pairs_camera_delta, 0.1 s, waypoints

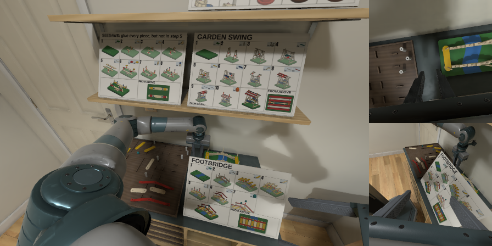R 272 252 336, -53 30 79, 66 -44 61, 113. L 82 192 833, 4 71 70, 98 11 -18, 33. Base. Head 42 36. Camera 747, 0 -81 -59

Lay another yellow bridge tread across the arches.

R: position x=+1 y=+0 z=+0 rotation rx=-0.2 ry=+0.5 rz=-0.5 | L: position x=-89 y=+20 z=-14 rotation rx=-0.6 ry=+0.1 rz=+0.8 | base forward=+0 left=+0 turn_left=+0.0 | head pan=-0.9 tilt=+0.1
